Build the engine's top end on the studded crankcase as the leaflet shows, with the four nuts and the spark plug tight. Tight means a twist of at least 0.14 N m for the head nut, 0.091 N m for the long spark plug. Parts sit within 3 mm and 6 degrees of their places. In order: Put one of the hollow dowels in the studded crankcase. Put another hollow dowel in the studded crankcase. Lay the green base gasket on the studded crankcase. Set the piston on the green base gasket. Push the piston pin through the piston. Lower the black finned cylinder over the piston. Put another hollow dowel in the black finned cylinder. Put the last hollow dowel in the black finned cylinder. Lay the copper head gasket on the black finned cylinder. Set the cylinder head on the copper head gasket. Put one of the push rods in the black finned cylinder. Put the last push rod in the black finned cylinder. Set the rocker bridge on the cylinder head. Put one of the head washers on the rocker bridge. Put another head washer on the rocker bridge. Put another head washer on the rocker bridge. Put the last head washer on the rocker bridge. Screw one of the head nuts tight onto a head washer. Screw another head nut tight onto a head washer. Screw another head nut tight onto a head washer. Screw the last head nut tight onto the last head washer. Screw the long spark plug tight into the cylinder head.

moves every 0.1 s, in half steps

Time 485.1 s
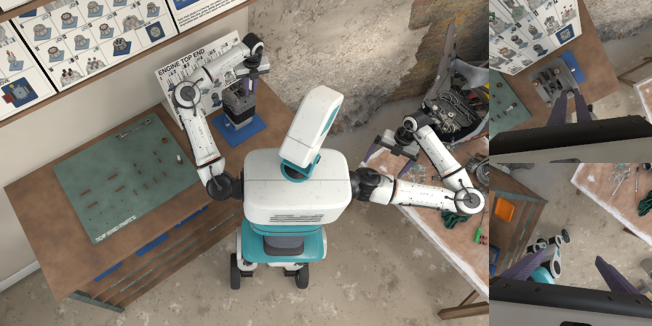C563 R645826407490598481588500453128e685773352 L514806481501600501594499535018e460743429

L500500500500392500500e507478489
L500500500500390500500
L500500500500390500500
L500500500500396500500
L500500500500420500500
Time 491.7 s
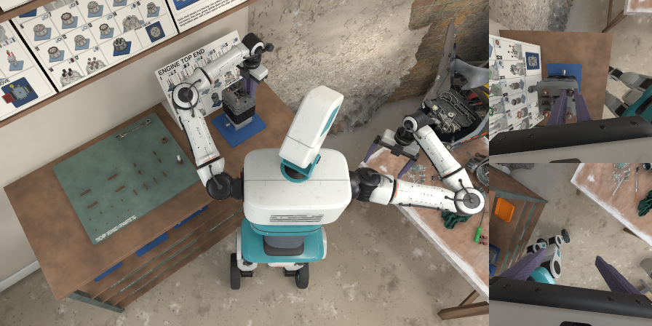C563 R645826407490598481588500453128e685773352 L514806481501600500578499438018e459748431

L500500500500390500500
L500500500500390500500
L500500500500392500500e504480491
L500500500500392500500
L500500500500390500500
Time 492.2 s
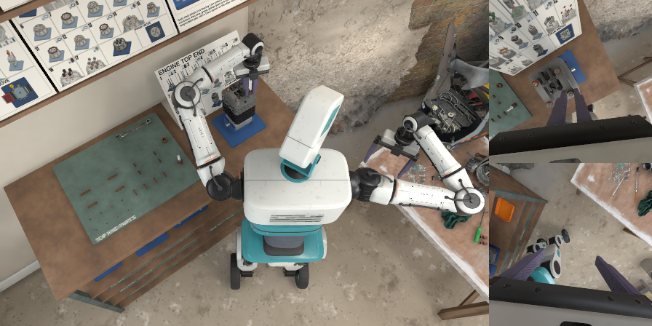C563 R645826407490598481588500453128e685773352 L514806481501600501594499535018e460743429

L500500500500390500500
L500500498500392500500e509478490
L500500500500392500500
L500500500500396500500
L500500500500420500500
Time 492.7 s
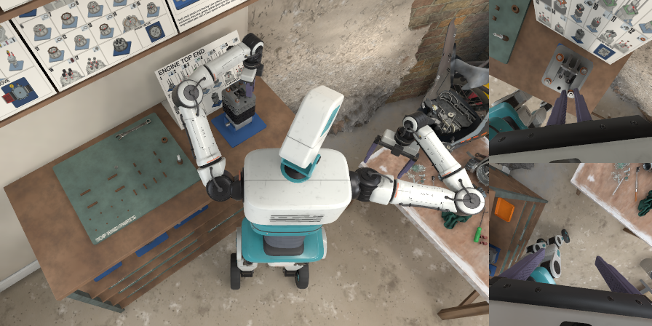C563 R645826407490598481588500453128e685773352 L514806480500600501522499598018e462738427

L500498500500450500500
L500500500500476500500
L500500500500492500500
hold
L500500500500500500482
hold
